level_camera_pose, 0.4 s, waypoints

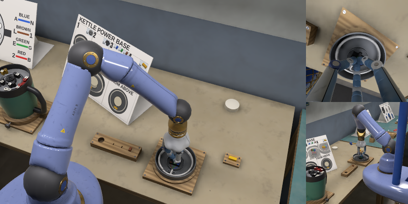R 89 1059 692, 1 100 0, 93 -1 -37, 0, tips 0 -9 146, 7 3 147, -6 3 147. Base. Camera 1117, 1 74 67, 100 -1 0
R522765423501600500593499463000t500500500i500500500m500500500 B500500500

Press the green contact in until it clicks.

R522764423500600500593500463000t500503499i496497497m505498498
